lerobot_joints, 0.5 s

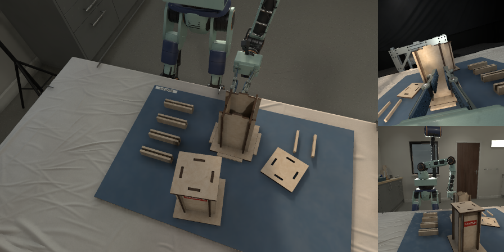R joints -71 76 -3 112 69 -90 8, 437 323 144, 100 2 0, 2 -100 0, 20. Torso joints 387. Base. Camera 1000 411 838, -47 -25 -85, -35 93 -8
{"j1.pos": -71.4, "j2.pos": 76.2, "j3.pos": -3.0, "j4.pos": 112.1, "j5.pos": 69.2, "j6.pos": -90.4, "j7.pos": 8.5, "grip.pos": 14, "t1.pos": 386.5, "forward.pos": 0.0, "left.pos": 0.0, "turn_left.pos": 0.0}

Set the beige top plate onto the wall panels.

{"j1.pos": -71.4, "j2.pos": 76.2, "j3.pos": -2.9, "j4.pos": 112.0, "j5.pos": 69.3, "j6.pos": -90.4, "j7.pos": 8.4, "grip.pos": 14, "t1.pos": 386.5, "forward.pos": 0.0, "left.pos": 57.2, "turn_left.pos": 0.0}
